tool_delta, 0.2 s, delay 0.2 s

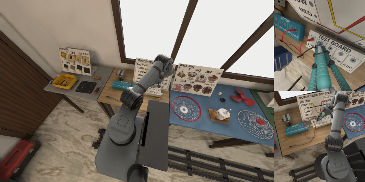R 114 776 625, -52 85 11, 59 27 76, 15. Base. Head -77 54. Camera 856, 0 81 58, 100 0 0

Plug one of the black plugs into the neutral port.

R498501503500500500485 B500500500
